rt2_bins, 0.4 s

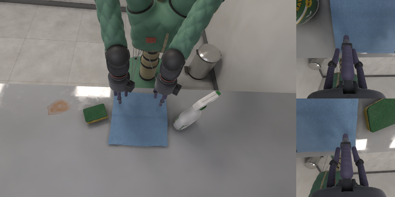R 632 -211 962, 13 0 -99, 46 -88 6, 41. L 639 -27 962, 13 -1 -99, 46 -89 6, 41. Camera 947 -162 1626, -42 10 -90, 2 99 11

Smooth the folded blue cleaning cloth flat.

0 103 128 120 128 141 128 153 104 128 120 128 141 128 153
